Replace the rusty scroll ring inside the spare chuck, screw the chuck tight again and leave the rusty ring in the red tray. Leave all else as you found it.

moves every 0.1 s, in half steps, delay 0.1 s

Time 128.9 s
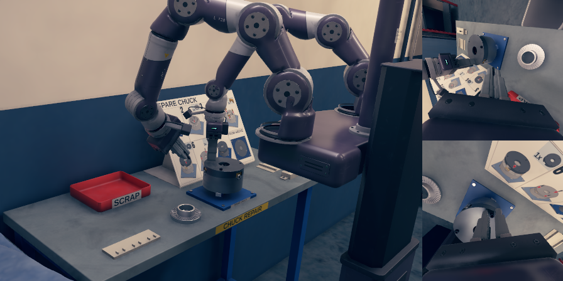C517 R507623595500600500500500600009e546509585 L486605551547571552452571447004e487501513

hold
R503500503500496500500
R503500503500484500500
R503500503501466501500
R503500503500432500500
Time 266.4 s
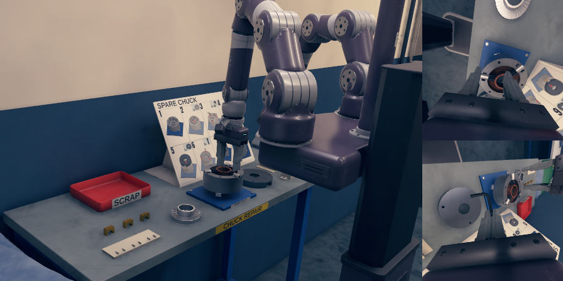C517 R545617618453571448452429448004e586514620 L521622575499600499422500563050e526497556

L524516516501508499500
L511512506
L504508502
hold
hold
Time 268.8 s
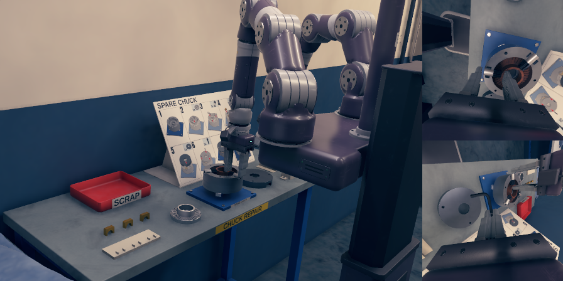C517 R545617617452571448452429448004e586514620 L526628579500600500426500567046e530503562

hold
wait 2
L502502496500500500503
L500502494500500500495
hold
hold
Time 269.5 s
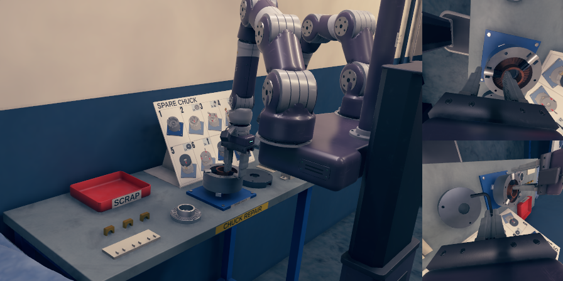C517 R545617618452571448452429448004e586515620 L526628579500600500426500567041e530503562

L502502496500500500495
hold
L502500496499500499495
hold
L500500497500500500495
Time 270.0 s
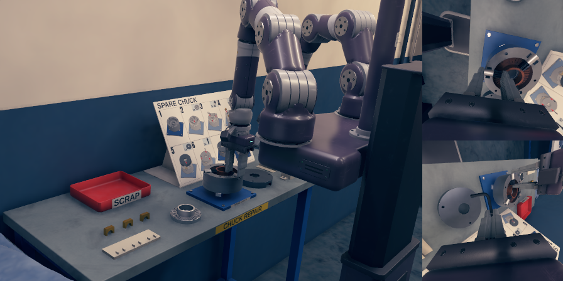C517 R545617618452571448452429448004e586515620 L526628578500600500426500567038e530503562

L500502497500500500504
hold
hold
L500498497
L500496497
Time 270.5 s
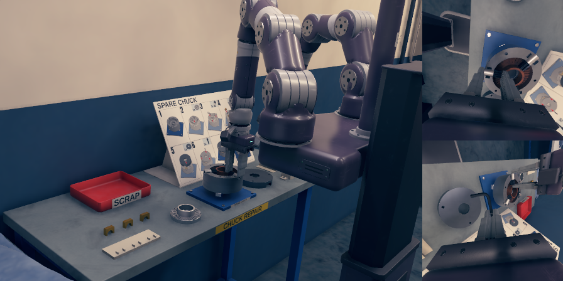C517 R545617618452571448452429448004e586515620 L526628578500600500426500567038e530503562

L500494497
L500492497
L500490497
L500488497
L500486497
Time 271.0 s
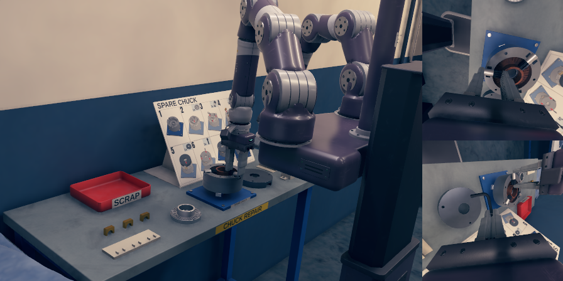C517 R545617618452571448452429448004e586514620 L526627578500600500426500567038e530502561

L500484497
L499484499
L499484499
hold
L500494497
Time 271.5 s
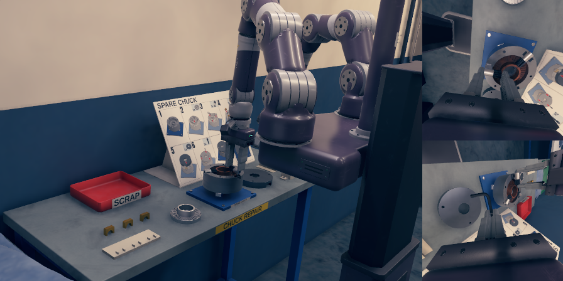C517 R545617618452571448452429448004e586514620 L526623578500600500426500567038e530499559

hold
hold
hold
L496498490
L486496480
L474492464
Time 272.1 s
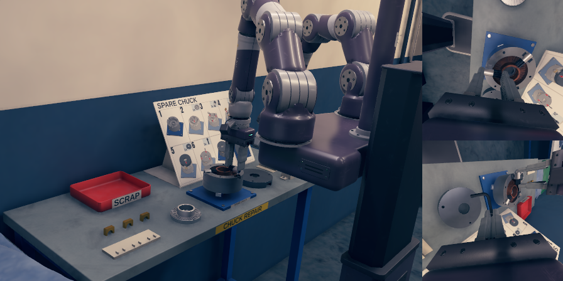C517 R545617618452571448452429448004e586514620 L525623577500600500426500567038e530498558

L463488452
L458488446
L455490444
L453494442
L452496444
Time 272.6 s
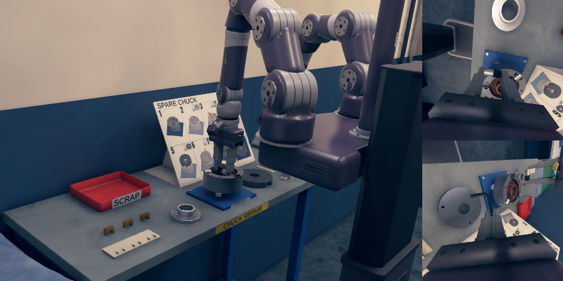C517 R545617618452571448452429448004e586515620 L515620565500600500426500567038e522495552

L453498442
L454498439
L452498441
L453498442
L455498444
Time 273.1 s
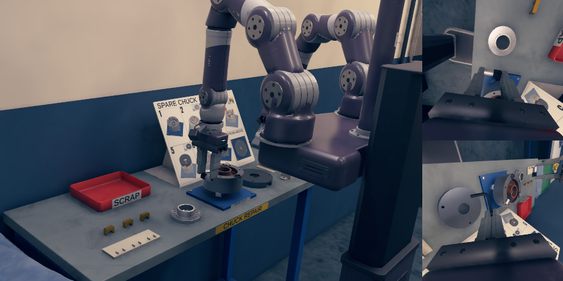C517 R545617618452571448452429448004e586515620 L502620551500600500426500567038e510494544

L455498444
L452496446
L451496448
L449500449
L449506449
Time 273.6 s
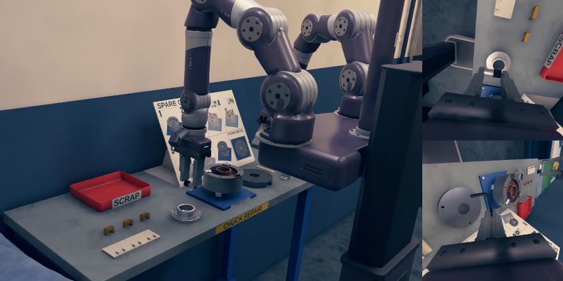C517 R545617617452571448452429448004e586514620 L491621536500600500426500567038e498494533

L452514449
L456520451
L459526451
L457528452
L457528452
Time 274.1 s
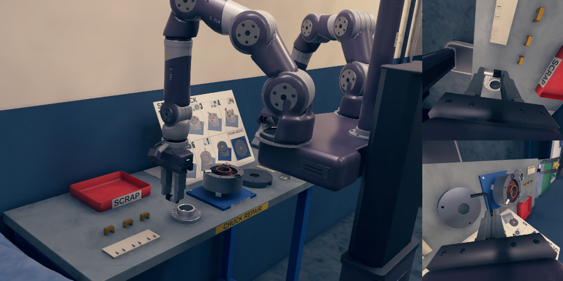C517 R545617617452571448452429448004e586514620 L480627524501600500426500567038e488499522

L456528454
L459530456
L463530458
L470530465
L477528475
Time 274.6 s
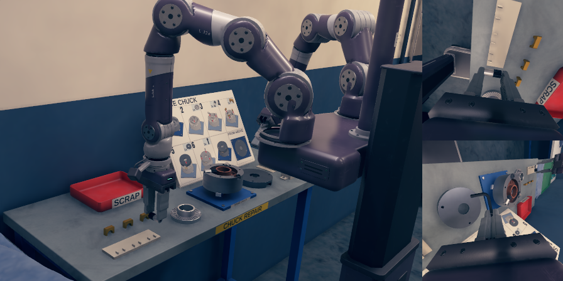C517 R545617617453571448452429448004e586514620 L470636512500600500426500567038e479508511

L486526488
L493522496
L499516499
L500512497
L501506499
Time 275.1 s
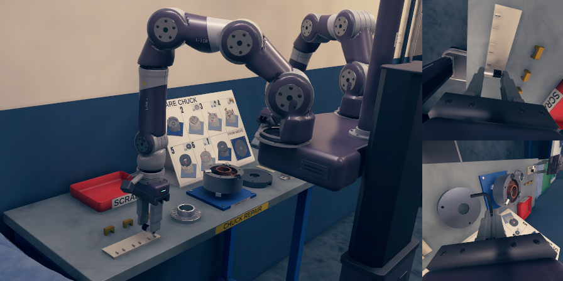C517 R545617617453571448452429448004e586514620 L467642510500600500426500567038e476515508

L501502499
L500500500
hold
L503498500
hold
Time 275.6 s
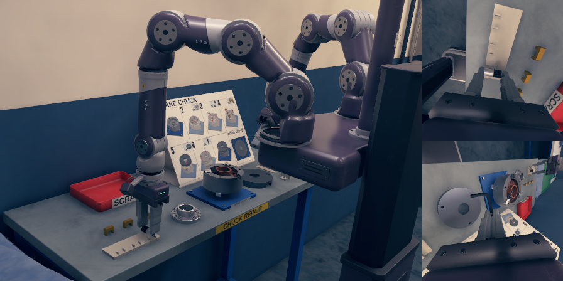C517 R545617617453571448452429448004e586514620 L467643510500600500426500567038e476517508

hold
hold
hold
L503498500
L504498502
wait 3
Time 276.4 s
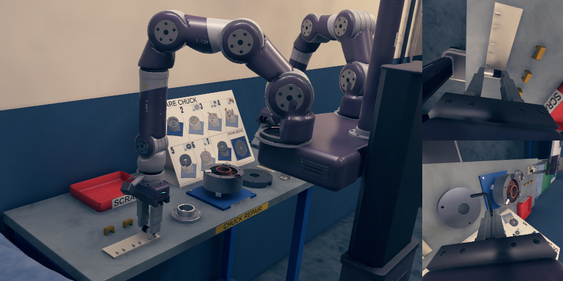C517 R545617617453571448452429448004e586514620 L467643510500600500426500567038e476517509

L503502500
L503504500
L503504500
L500504500
L500504500
L503504500
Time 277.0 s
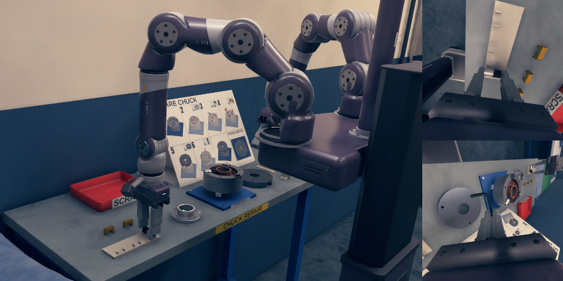C517 R545617617453571448452429448004e586514620 L467644510500600500426500567038e476518509

L503504500
L501502499
L501502499
hold
hold
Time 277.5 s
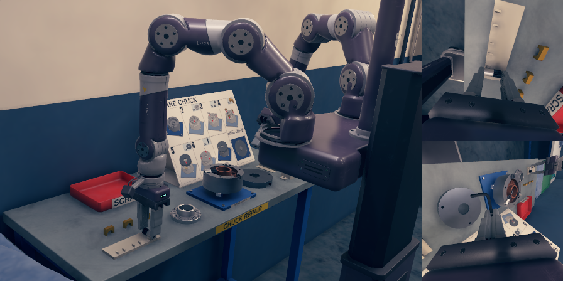C517 R545617617452571448452429448004e586515620 L467645510500600500426500567038e476519509

L501502499500500500515
L501502499500500500509
hold
hold
L503498500
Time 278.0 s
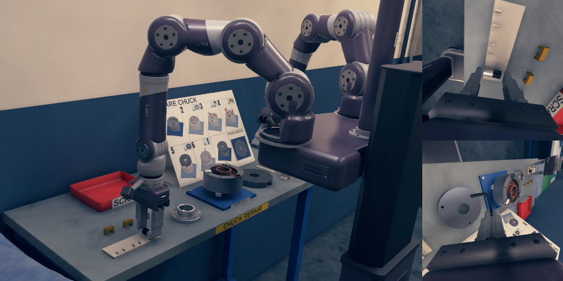C517 R545617617453571448452429448004e586515620 L467646510500600500426500567047e476519509

hold
hold
hold
hold
hold
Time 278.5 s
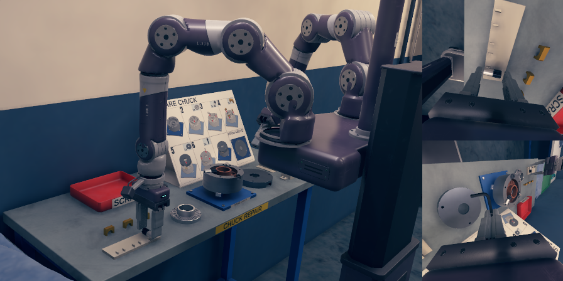C517 R545617617453571448452429448004e586514620 L467646510500600500426500567047e476519509

hold
hold
hold
hold
hold
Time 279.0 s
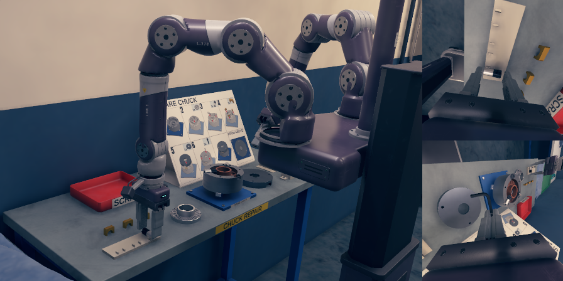C517 R545617617453571448452429448004e586514620 L467646510500600500426500567047e476519509

hold
hold
hold
hold
hold
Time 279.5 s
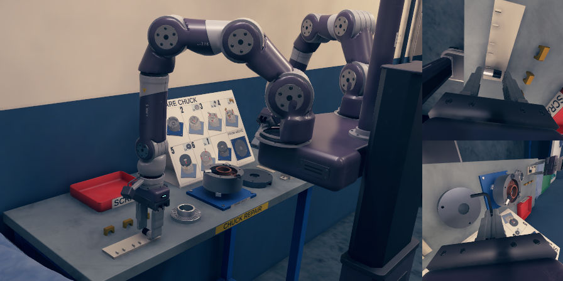C517 R545617617453571448452429448004e586514620 L467646510500600500426500567047e476519509

hold
L501492499
L503484500
L504474504500496500500
L508466509500492500500
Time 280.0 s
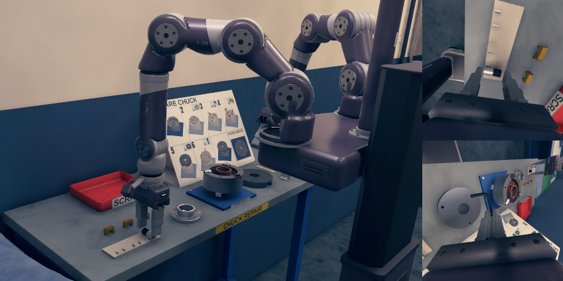C517 R545617617453571448452429448004e586514620 L467644510500600500426500567047e476518509

L515464519500484500500
L523466530500476500500
L526470539500470500500
L527472543500466500500
L531472545500466500500
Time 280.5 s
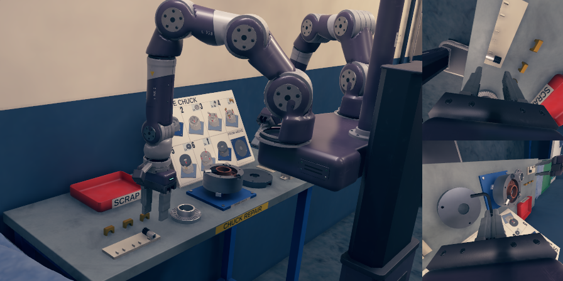C517 R545617617453571448452430448004e586514620 L471636517500600500416500554047e481509514

L533472543501464499500
L533472541501464499500
L533474541501464499500
L533474543500464500500
L533474546500464500504
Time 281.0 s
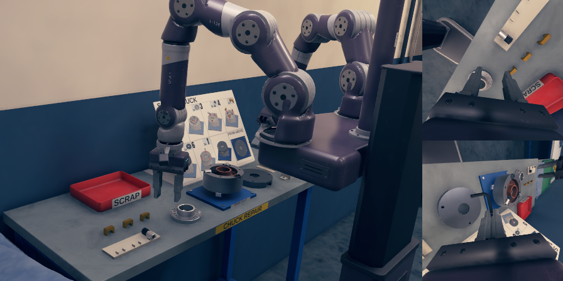C517 R545617617453571448452429448004e586514620 L478628528500600500403500524047e488502524

L530472546500464500500
L530472546500464500497
L528476547500464500500
L530484549500464500500
L530492549500464500500
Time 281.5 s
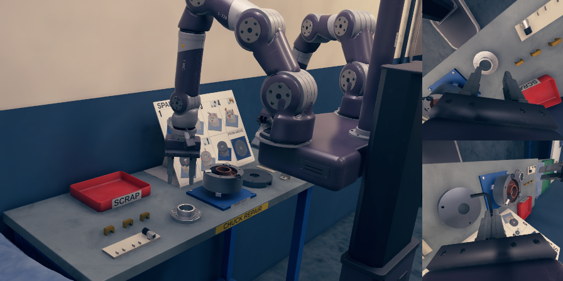C517 R545617617453571448452429448004e586514620 L486622540500600500400500491048e497496533

L531496550501464499500
L531498550501464499500
L531498550501464499500
L533498552500464500500
L533498552500464500500
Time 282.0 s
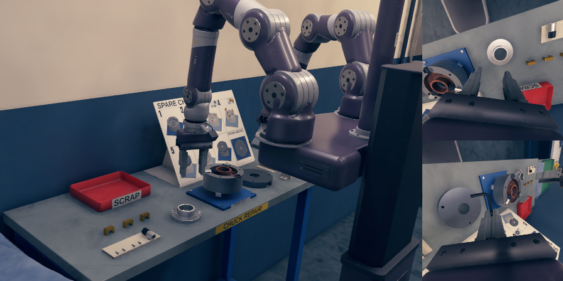C517 R545617618453571448452429448004e586514620 L493621554500600500408500460048e505495542

L533498552501466499500
L533500552503464500500
L534500550501464499500
L533498552501464499500
L531498550501464499500
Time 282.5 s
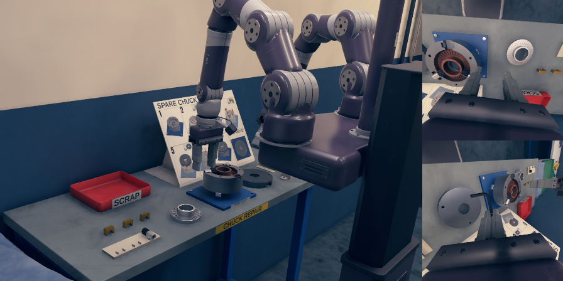C517 R545617618453571448452429448004e586514620 L502620567500600499426499433048e513496550

L531500548500464500500
L533500549500464500500
L533502552503464500500
L535504555503466500500
L537506559503466500500
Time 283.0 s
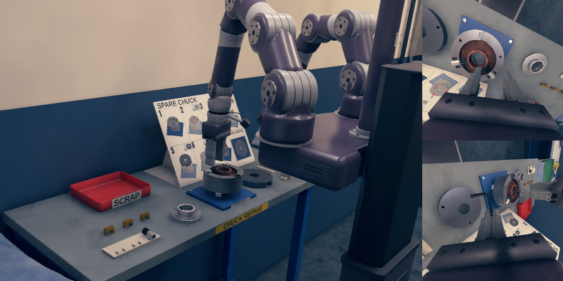C517 R545617618453571448452429448004e586514620 L510621581500600499452499412048e521499557

L539512559501468499500
L537516556501472499500
L527516540501480499500
L516514523501488499500
L505512509
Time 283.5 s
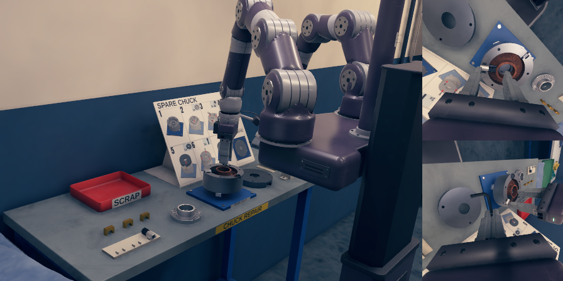C517 R545617618452571448452429448004e586514620 L519624595500600499477499403048e528505564

L501508501
hold
L501500499501500501500
hold
hold
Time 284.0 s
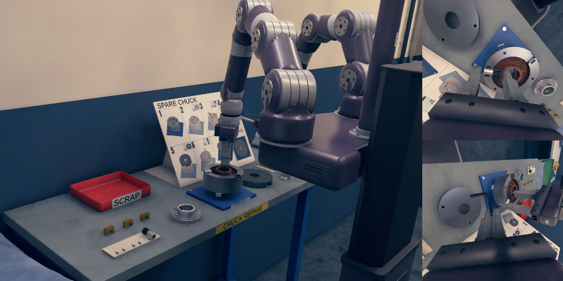C517 R545617618452571448452429448004e586514620 L520626597500600500479500402048e528507565

hold
hold
hold
L499498496
L497498494
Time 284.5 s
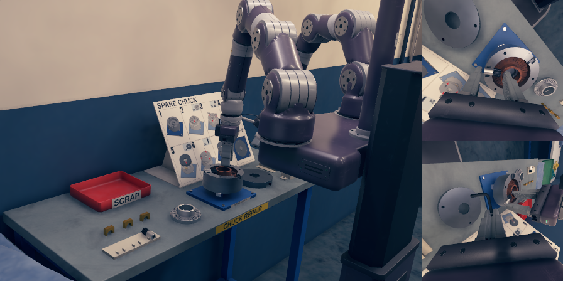C517 R545617618452571448452429448004e586514620 L520626597500600500479500402048e528507565

hold
hold
L500498497
hold
hold
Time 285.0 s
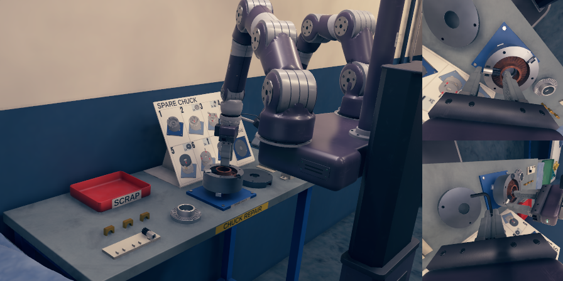C517 R545617618452571448452429448004e586514620 L520626597500600500479500402048e528507565

hold
hold
hold
hold
hold
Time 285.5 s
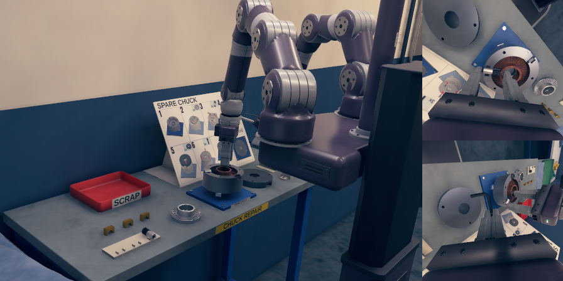C517 R545617618452571448452429448004e586514620 L520626597500600500479500402048e528507565

hold
hold
hold
hold
hold
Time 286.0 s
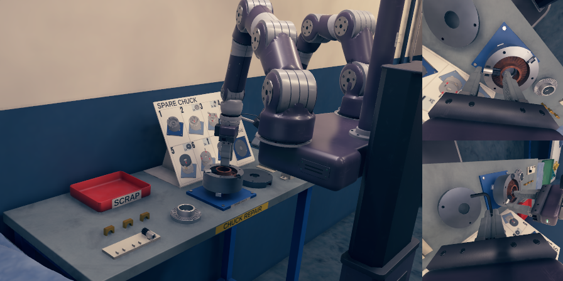C517 R545617618452571448452429448004e586514620 L520626597500600500479500402048e528507565

hold
hold
hold
hold
hold
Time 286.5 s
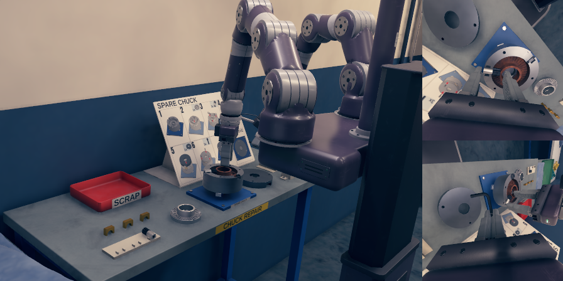C517 R545617618452571448452429448004e586514620 L520626597500600500479500402048e528507565

hold
hold
hold
hold
hold
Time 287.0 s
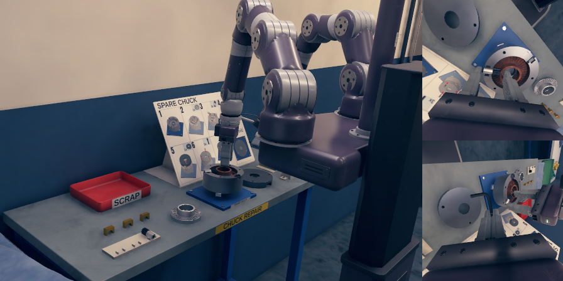C517 R545617618452571448452429448004e586514620 L520626597500600500479500402048e528507565

hold
hold
hold
hold
hold
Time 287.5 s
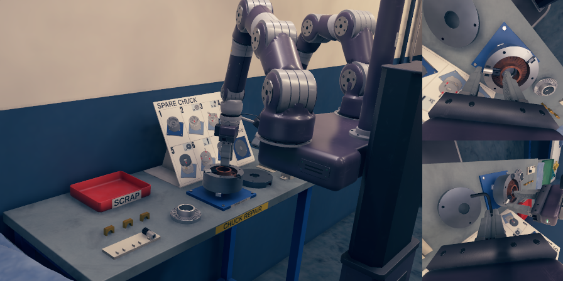C517 R545617618452571448452429448004e586514620 L520626597500600500479500402048e528507565

hold
hold
hold
hold
L500502500500500500503
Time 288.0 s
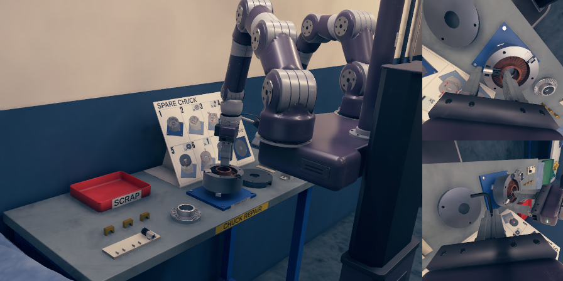C517 R545617618452571448452429448004e586514620 L520626597500600500479500402048e528507565

L500506500
L500506500500500500494
L499506501
hold
L500502497
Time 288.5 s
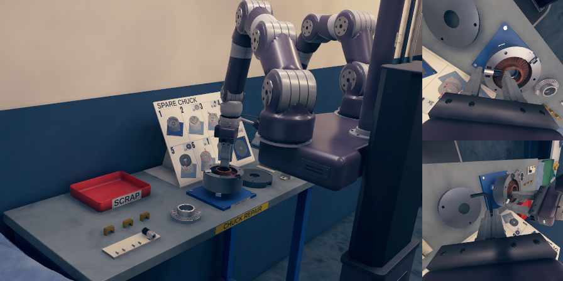C517 R545617618452571448452429448004e586514620 L520628597500600500479500402045e528508566

hold
L500500497
L500500497500500500503
hold
L500500497501500499496
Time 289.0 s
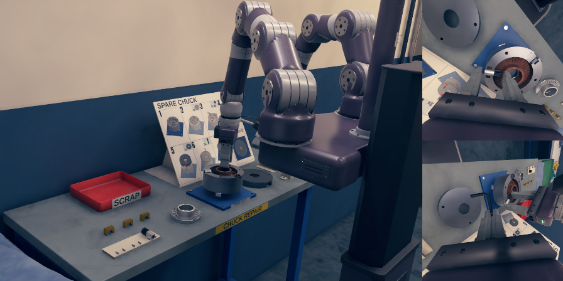C517 R545617618452571448452429448004e586514620 L520628597500600500479500402048e528509566

hold
hold
hold
hold
hold
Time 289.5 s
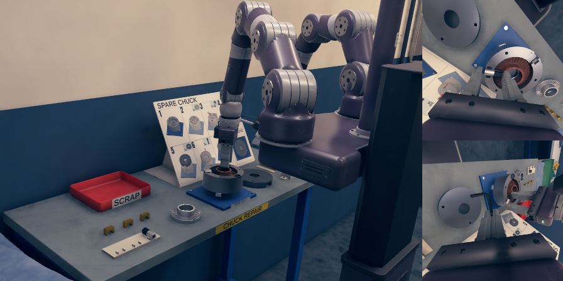C517 R545617618452571448452429448004e586514620 L520628597500600500479500402044e528509566

hold
hold
hold
hold
hold
